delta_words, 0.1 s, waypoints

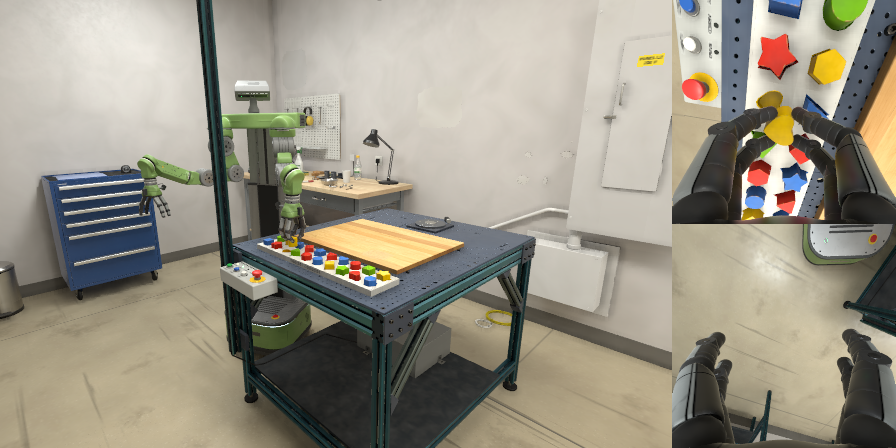R -936 434 1912, 0 100 0, 94 0 -35, 126, tips 18 -74 147, 18 74 147, -18 74 147, -18 -74 147. L -182 446 1490, -4 100 4, 62 0 79, 14, tips 18 15 146, 18 -15 146, -18 -17 146, -18 16 146. Base. Camera 523, 0 25 97, 100 1 0

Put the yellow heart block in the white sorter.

R right 1 tipaway 0 L left 16 down 9 near 4 cw 8 close 14t500497499i500505498m500504498r500495498 B500500500
